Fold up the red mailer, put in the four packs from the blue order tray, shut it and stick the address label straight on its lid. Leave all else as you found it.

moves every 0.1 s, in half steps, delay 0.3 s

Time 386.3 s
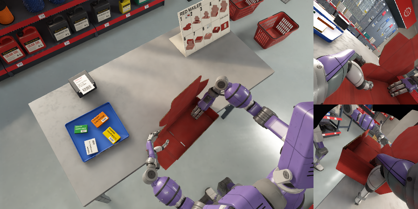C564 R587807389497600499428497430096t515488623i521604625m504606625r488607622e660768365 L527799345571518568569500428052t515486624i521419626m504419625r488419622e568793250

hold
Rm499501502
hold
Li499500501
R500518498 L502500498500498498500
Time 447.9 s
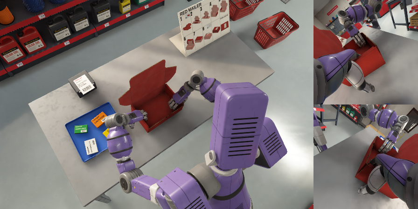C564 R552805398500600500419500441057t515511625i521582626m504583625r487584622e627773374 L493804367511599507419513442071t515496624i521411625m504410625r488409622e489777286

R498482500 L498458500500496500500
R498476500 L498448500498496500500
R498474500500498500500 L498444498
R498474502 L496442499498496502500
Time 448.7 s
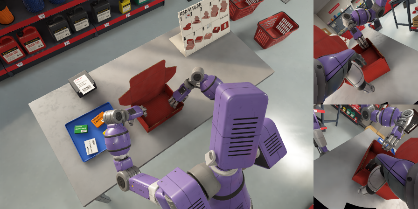C564 R551798398500600500420500440057t515511625i521582626m504583625r487584622e626771376 L492788367509599507422511439071t515496624i521411625m504410625r488409622e486773288

R497474507 L451494479496494503500
R497474507 L449498478496496503500
R498474509 L446500476498496502500
R498476509 L450504473498494502500
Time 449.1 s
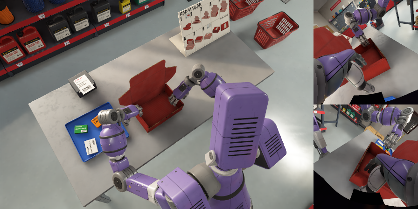C564 R551792399500600500420500440057t515511625i521582626m504583625r487584622e625769378 L486782364507600506424509435071t515496624i521411625m504410625r488409622e482770287

R498476511 L450504473498494502500
R498480513 L450502473498496502500
R502486518 L452506475498496502500
R505490524e503482514 L452512475496494503500
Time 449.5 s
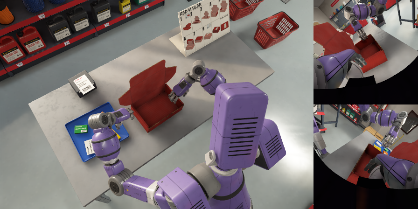C564 R550787401500600500420500440057t515511625i521582626m504583625r487584622e623767380 L475782358505600505427507433071t515496624i521411625m504410625r488409622e479767283

R507492525 L457522478498494502500
R509494525e509478513 L461532479498494500500
R507500523 L468542482498496500500
R507504523 L472544483498496502500
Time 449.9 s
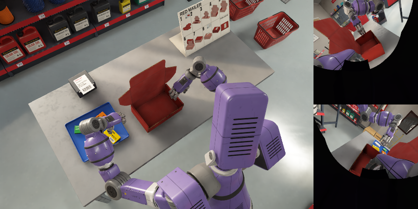C564 R551784405500600500420500440057t515511625i521582626m504583625r487584622e622764383 L464784353504600503429505430071t515496624i521411625m504410625r488409622e476765279

R504508520 L481540487
R503506514 L486528493500498502500
R501504506 L493514497500498500500
L498506498
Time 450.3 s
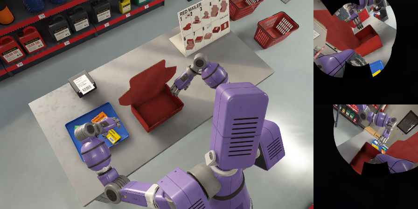C564 R552784410500600499420500440057t515511625i521582626m504583625r487584622e623761385 L458793349503600502431504427071t515496624i521411625m504410625r488409622e475766275

hold
hold
R500502500
R500506500
R500512500
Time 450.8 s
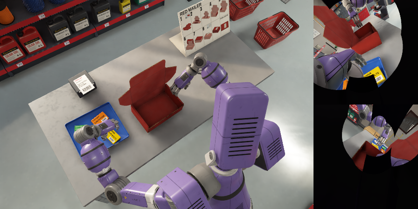C564 R552785411500600500420500440057t515511625i521582626m504583625r487584622e622761385 L457795348503600502432504427071t515496624i521411625m504410625r488409622e476767274

R500514500
R500514500
R502516500m499501501
R502516500i500501500
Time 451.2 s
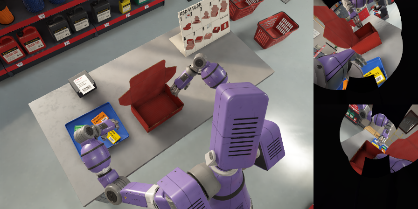C564 R552786411500600500420500440057t515511625i521582626m505582625r487584622e622761385 L457795348503600502432504427071t515496624i521411625m504410625r488409622e476767274

hold
Rm499502502
R502516502501500496500i501501500
Rm499503503
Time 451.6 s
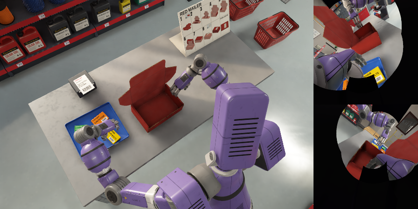C564 R552787411498600499420498440056t515511625i521582625m504582624r487584622e623761384 L457795348503600502432504427071t515496624i521411625m504410625r488409622e476767274

Ri501502500
hold
hold
Ri499500500m499504503
hold
Ri500499500
hold
Rm499505503
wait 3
R502504502 L498502502
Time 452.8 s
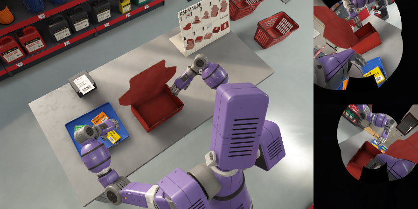C564 R552786411498600499420498440057t515511625i521583625m504582625r487584622e623762384 L457795348503600502432504427071t515496624i521411625m504410625r488409622e476767274

R504490501m499505503 L499504504
R510472500500506498500m499505502 L499506504
R516456499498514502500m499502501 L500508502
R524456499499522506500m500497498 L502510500
R531466502497526507500m501496498 L502510500
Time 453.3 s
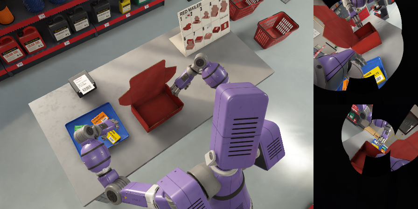C564 R553785411499600499420499440059t515511625i521583625m503586628r487584622e623761385 L457796348503600502432504427071t515496624i521411625m504410625r488409622e476767274

R537472503496528509500m501497498 L500510500
R541474502496528509500 L500510500
R545476499496528509500 L500510500
R547478499496530509500 L500510502500500502500
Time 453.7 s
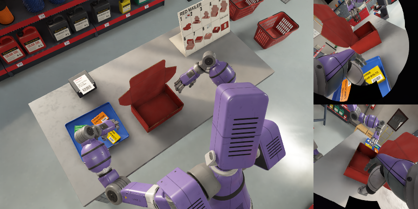C564 R558776411495600499411495454058t515511625i521583625m504584626r487584622e630760384 L457798348503600502432504427071t515496624i521411625m504410625r488409622e476767274

R547478499496530509500 L500510502
R545478499496528509500 L500508500
R540478496498528509500 L500508500
R534480495498528509500 L500510500
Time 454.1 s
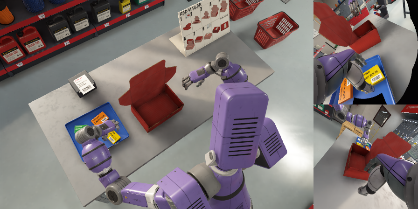C564 R567771411487599498404487475057t515511625i521583625m504583625r487584622e642761379 L457800349502600503432503427071t515496624i521411625m504410625r488409622e477768274

R531478494500528510500 L500510500
R531476492500528512500 L498510500
R531478492500528512500 L498510500
R529480492500528510500 L500510498
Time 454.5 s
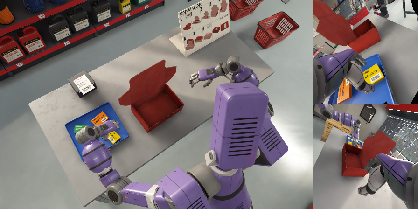C564 R575766411480598500402480495057t515511625i521583625m504583625r487584622e653761373 L457801349502600503432503427071t515496624i521411625m504410625r488409622e477768274

R527480491502528510500 L500510498
R526482489502526510500 L498510500
R520486490500522508500
R515490493499516506500 L500504502
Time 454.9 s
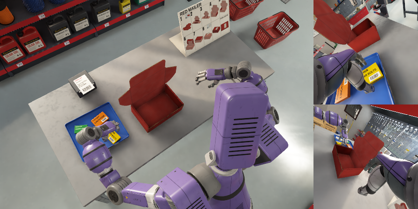C564 R581761409472596506405472515057t515511625i521583625m504583625r487584622e660763364 L457803349502600503432503427071t515496624i521411625m504410625r488409622e477769274

R507494496501508504500
hold
hold
hold
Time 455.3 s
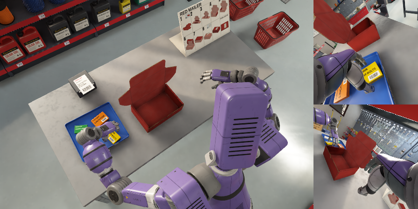C564 R585758408468594510411466529057t515511625i521583625m504583625r487584622e662767357 L456805349502600503432503427071t515496624i521411625m504410625r488409622e478769274

hold
L502502498
L502504500
L500504500
hold
L500502500
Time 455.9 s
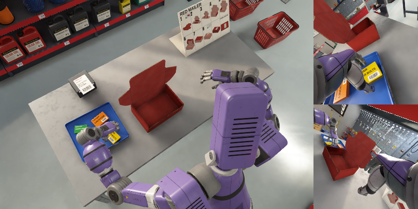C564 R585758407467594511411466529057t515511625i521583625m504583625r487584622e662768357 L457805349502600503432503427071t515496624i521411625m504410625r488409622e478769274

hold
L500504500
L500504500
L500504500
L500504500
hold
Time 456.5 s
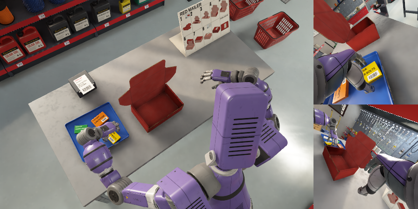C564 R585758407467594511411466529057t515511625i521583625m504583625r487584622e662768357 L457806349502600503432503427071t515496624i521411625m504410625r488409622e478769274

L500500500
hold
hold
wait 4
L500498500
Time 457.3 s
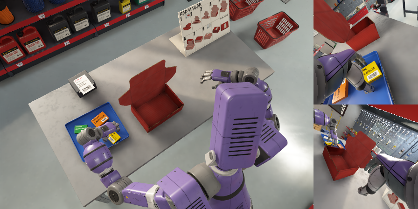C564 R585758407467594511411466529057t515511625i521583625m504583625r487584622e662768357 L457806349502600502432503427071t515496624i521411625m504410625r488409622e478769274

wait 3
Lt500494500i500506500m500506500r500506500
Lt500489500i500512500m500511500r500511500
Lt500488500i500512500m500512500r500512500
Lt500489500i500512500m500512500r500512500
Lt500499500i500501500m500500499r500506500
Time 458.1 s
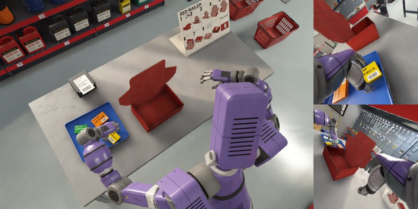C564 R585758407467594511411466529057t515511625i521583625m504583625r487584622e662768357 L457806349502600503432503427064t515493624i521414625m504414625r488413622e478769274

Lt500489499i500504499m500500499r500501500
Lt501479497i500508499m500502499r500502500
Lt501477496i500510498m500505499
Lt501477496i500513498m500507499r500503499
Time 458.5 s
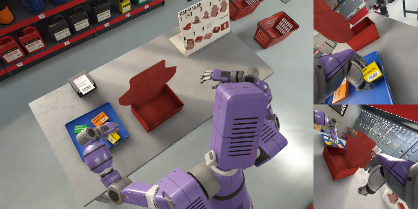C564 R585758408467594511411466529057t515511625i521583625m504583625r487584622e662768357 L457806349502600503432503427053t515489625i521422626m504422625r488423622e478769274

Li500514498m500508499
Lt500478496
hold
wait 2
L498486500
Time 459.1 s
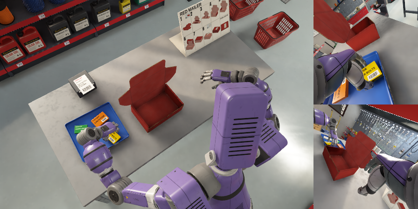C564 R585758407467594511411466529057t515511625i521583625m504583625r487584622e662768357 L457806349502600503432503427050t516486624i521422625m504422625r487422621e478769274

L498470500
L496450501500498500500
L498440502500494500500
L507434505500486500500
L516436509500478500500
L529442511500474500500t499477496
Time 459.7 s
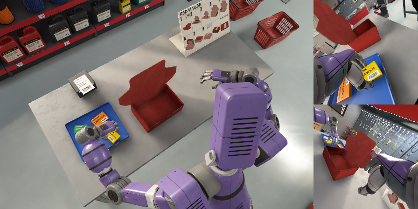C564 R585758408467594511411466529057t515511625i521583625m504583625r487584622e662768357 L456800349502600502432503427050t516487624i521422625m504422625r487422621e477768274

L540446515500474500500
L546456517500472498500
L547468521500470498500
L543482520500470500500
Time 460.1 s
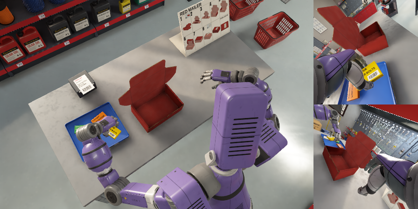C564 R585758407467594511411466529057t515511625i521583625m504583625r487584622e662768357 L459787351501600503443503418050t516487624i521422625m504422625r487422621e476767273

L539492521502468500500
L537496521502468498500
L539498521500468498500
L536496519500468500500
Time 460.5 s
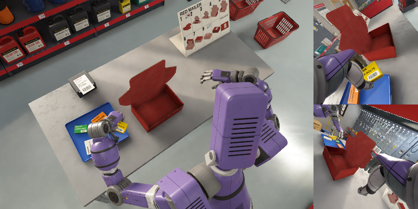C564 R585758408467594511411466529057t515511625i521583625m504583625r487584622e662768357 L469780355501600503462503408050t515487624i521422625m504422625r487422621e478769273

L538498519500468500500
L539498521500468500500
L542498524500466500500
L542498524500468500500
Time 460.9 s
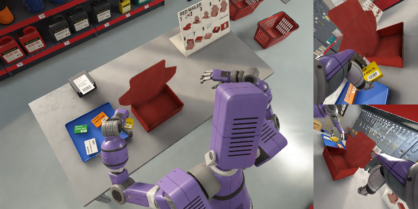C564 R585758408467594511411466529057t515511625i521583625m504583625r487584622e662768357 L476779359501600503485503401050t515487624i521422625m504422625r487422621e482773275

L544498524500468500500
L542498526500468502500e535514542
L545498530500468502500
L547500533500470500500
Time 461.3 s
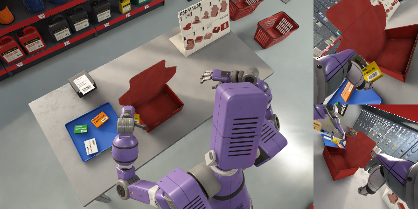C564 R585758407467594511411466529057t515511625i521583625m504583625r487584622e662768357 L485779364500600503509503400050t515487624i521422625m504422625r487422621e487776280

L550502535500470500500
L550504537500472500500e532498547
L551506539500476500500e514486542
L551512539500474500500e504480540
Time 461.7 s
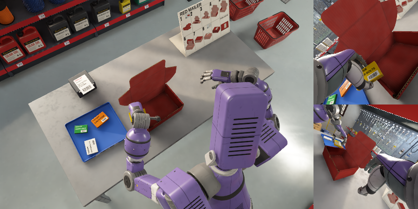C564 R585758407467594511411466529057t515511625i521583625m504583625r487584622e662768357 L494779370499600503533503406050t515487624i521422625m504422625r487422621e494779289

L546518536500474500500e501478536
L536534527500480500500e498486521
L522544518500488500500e493492504
L509544506500494500500e486496493
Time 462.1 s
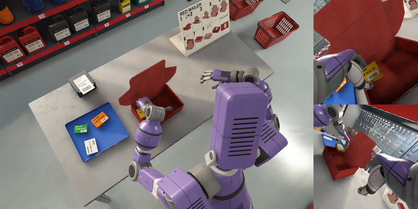C564 R585758408467594511411466529057t515511625i521583625m504583625r487584622e662768357 L505781378498600503551503414050t515487624i521422625m504422625r487422621e498777298

L502532502
L500520500
hold
hold
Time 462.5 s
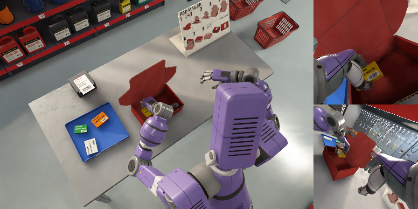C564 R585758408467594511411466529057t515511625i521583625m504583625r487584622e662768357 L510789383498600502560503420050t515487624i521422625m504422625r487422621e497775300

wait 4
L500502500
L500506500
L500510500
L500510500
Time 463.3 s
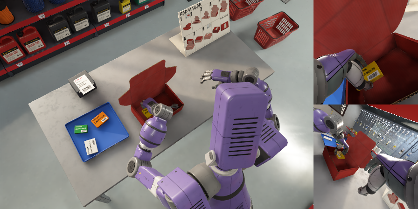C564 R585758408467594511411466529057t515511625i521583625m504583625r487584622e662768357 L510791383498600503560503420050t515487624i521422625m504422625r487422621e497775299

L500510500
L500512500
L500512500
L500510500
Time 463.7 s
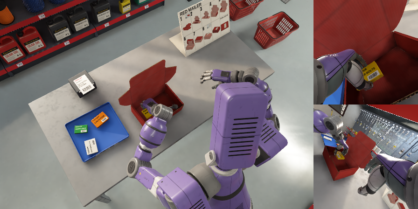C564 R585758407467594511411466529057t515511625i521583625m504583625r487584622e662768357 L510793383498600503560503420050t515487624i521422625m504422625r487422621e497776298

L500510500
L502510500
L502512500500498500500
L500512500
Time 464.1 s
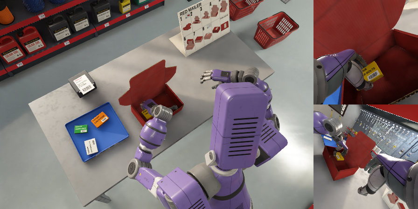C564 R585758407467594511411466529057t515511625i521583625m504583625r487584622e662768357 L510796383498600502560503420050t515487624i521422625m504422625r487422621e497777297

L500512500
L500510500
L500510502
L500510502
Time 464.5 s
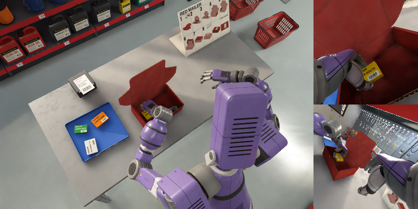C564 R585758408467594511411466529057t515511625i521583625m504583625r487584622e662768357 L510798383498600502560503420050t515487624i521422625m504422625r487422621e498778297

L502510500
L502510498
L500510498i499513498m501508498r501503500
L500510500
